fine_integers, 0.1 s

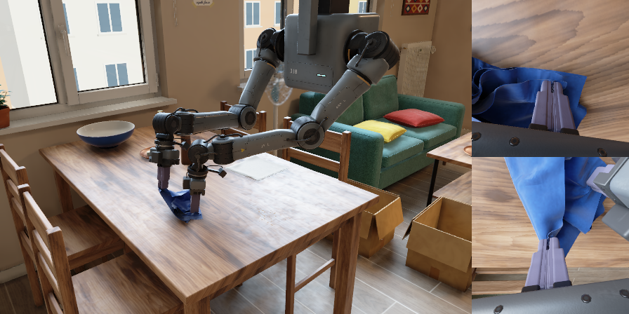R 648 -132 108, 22 14 -97, -33 94 6, 2. L 576 -57 21, 12 -6 -99, 46 89 0, 2. Base. Camera 1178 957 658, -57 -74 -36, -79 62 -2
64779,-13173,10764,-4688,28596,1497,179,57586,-5650,2138,7139,29221,-463,170,0,0,0

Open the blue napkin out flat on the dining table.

64852,-13491,12554,-4057,28310,1224,132,58794,-3726,5227,6008,28903,-443,0,-4,-5,0
